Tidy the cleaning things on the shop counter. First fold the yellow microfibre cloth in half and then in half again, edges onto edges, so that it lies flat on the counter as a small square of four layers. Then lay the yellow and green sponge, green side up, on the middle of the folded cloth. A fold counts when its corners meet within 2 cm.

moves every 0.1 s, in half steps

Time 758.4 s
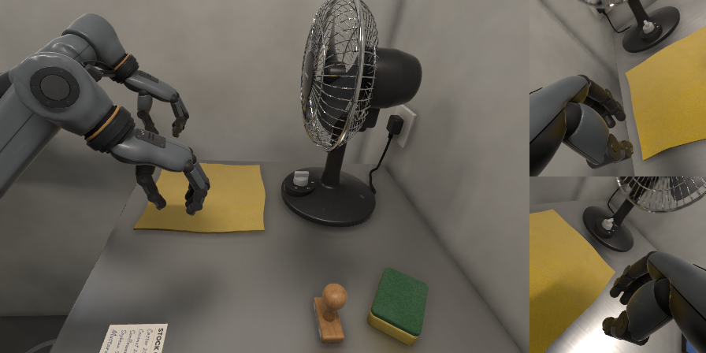C533 R467579348504600500597496523029t517524623i526570625m506570624r485570621e385583298 L448578407503600500403503475029t517476623i526431625m506430624r485430621e341566415

R464538534502522499500e499496449 L521538493501524497500
R466536531502520499500e510498459 L520536492501522497500
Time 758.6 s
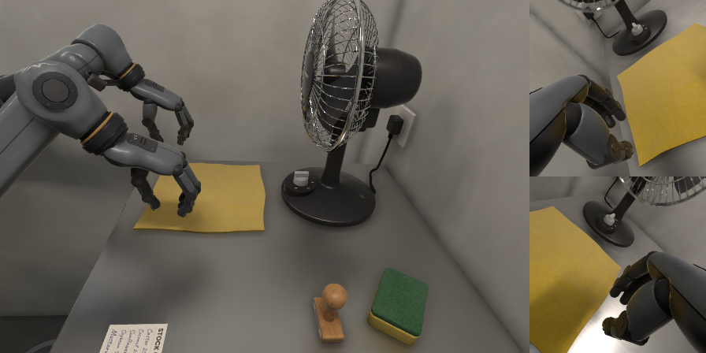C533 R463583351505600500599495515029t517524623i526570625m506570624r485570621e385582292 L451583407504600501401504484030t517476623i526430625m506430624r485430621e341566416

R472532524502518499500e518498468 L518532491501520497500
R478524518503514501500e519498479 L516528492501518497500
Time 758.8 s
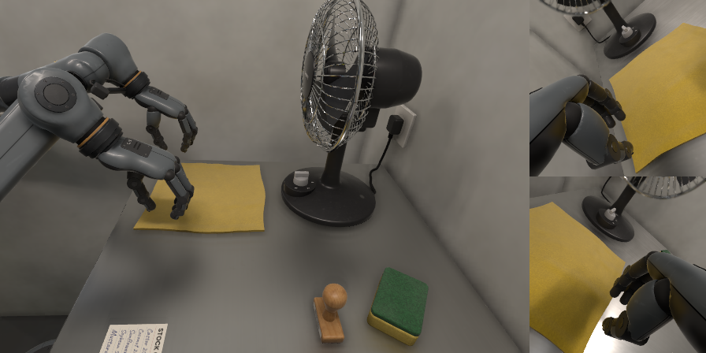C533 R460586354506600500599494508029t517524623i526570625m506570624r485570621e387582288 L453586406505600501400505491030t517476623i526430625m506430624r485430621e341565416

R488514511501508502500e512498489 L510516497499510498500
hold
